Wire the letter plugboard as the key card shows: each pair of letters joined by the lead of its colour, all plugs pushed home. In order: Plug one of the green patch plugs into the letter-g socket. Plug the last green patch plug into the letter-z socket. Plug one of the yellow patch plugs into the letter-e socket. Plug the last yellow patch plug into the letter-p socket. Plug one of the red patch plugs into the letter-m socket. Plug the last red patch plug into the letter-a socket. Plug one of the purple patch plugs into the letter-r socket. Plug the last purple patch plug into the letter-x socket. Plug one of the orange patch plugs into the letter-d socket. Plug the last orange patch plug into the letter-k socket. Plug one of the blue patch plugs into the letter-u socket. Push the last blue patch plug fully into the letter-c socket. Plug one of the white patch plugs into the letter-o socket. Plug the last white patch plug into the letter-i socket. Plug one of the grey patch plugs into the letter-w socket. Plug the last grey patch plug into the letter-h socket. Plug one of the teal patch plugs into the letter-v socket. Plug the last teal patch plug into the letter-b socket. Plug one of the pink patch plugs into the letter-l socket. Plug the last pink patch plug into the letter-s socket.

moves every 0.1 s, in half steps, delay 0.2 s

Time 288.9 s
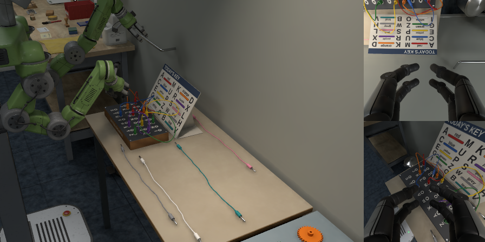C529 R429701689512573568598500482021t518481646i518519646m482519646r482481646e371709621 L451653752556579525458500591021t518519646i518482647m482482647r482518646e372664721

B501522500
B500514500
hold
hold
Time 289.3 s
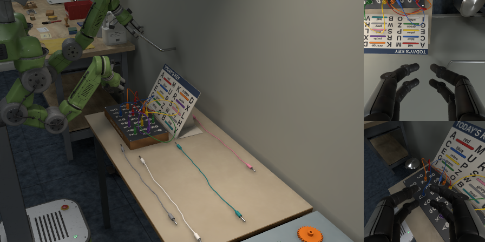C529 R424701699512573568598500482021t518481646i518519646m482519646r482481646e367709630 L446653762556579525458500591021t518519646i518482647m482482647r482518646e367664731

hold
hold
hold
hold
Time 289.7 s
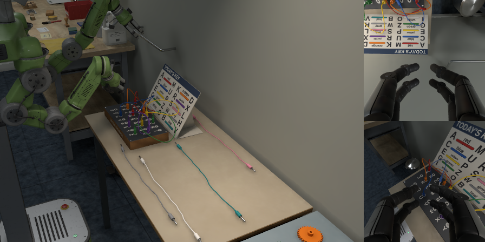C529 R425701698512572568598501482021t518481646i518519646m482519646r482481646e367709630 L447652760556579526458500591021t518519646i518482647m482482647r482518646e367664731

hold
hold
hold
L513512502500490500500
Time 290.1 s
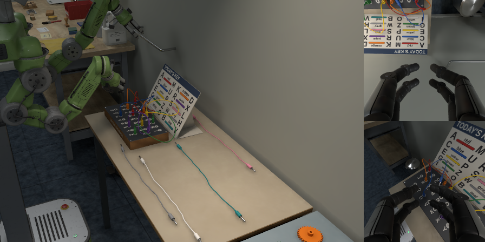C529 R425701698512572568598500482021t518481646i518519646m482519646r482481646e367709631 L447653761556579526458500591021t518519646i518482647m482482647r482518646e367664731

L532528507500480500500
L541554504501468497500
L542576495505460494500
L536594482503456497500
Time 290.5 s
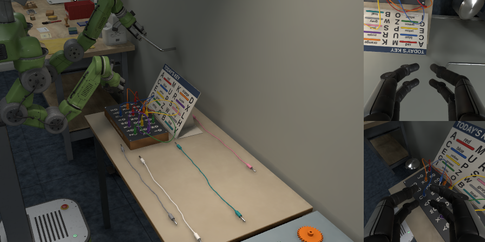C529 R425701698512573568598500482021t518481646i518519646m482519646r482481646e367709631 L452659762552579533446500584021t518519646i518482647m482482647r482518646e371668729

L528600470498454501500
L521602460492458507500
L512600452485462513500
L504598446474468519500
